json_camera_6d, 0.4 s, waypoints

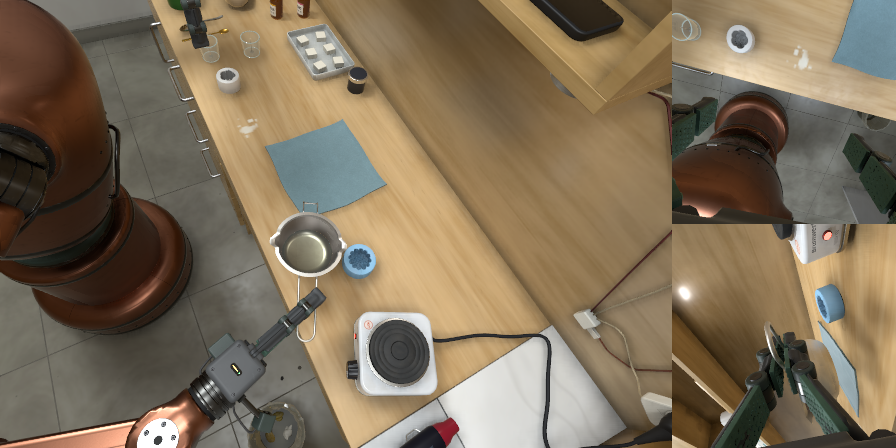R -39 128 566, 69 -56 46, -23 43 87, 3. L -260 -360 604, -10 44 89, 45 82 -35, 138. Camera 1438, 10 -44 -89
{"right": {"position": [-0.039, 0.128, 0.566], "rotation": [0.689, 0.706, -0.165, -0.233, 0.431, 0.872], "gripper": 0.003}, "left": {"position": [-0.260, -0.360, 0.604], "rotation": [0.886, -0.368, 0.282, 0.452, 0.821, -0.350], "gripper": 0.138}}

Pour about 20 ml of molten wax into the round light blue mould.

{"right": {"position": [-0.039, 0.124, 0.570], "rotation": [0.711, 0.688, -0.146, -0.241, 0.434, 0.868], "gripper": 0.000}, "left": {"position": [-0.260, -0.360, 0.604], "rotation": [0.886, -0.367, 0.283, 0.452, 0.821, -0.349], "gripper": 0.138}}
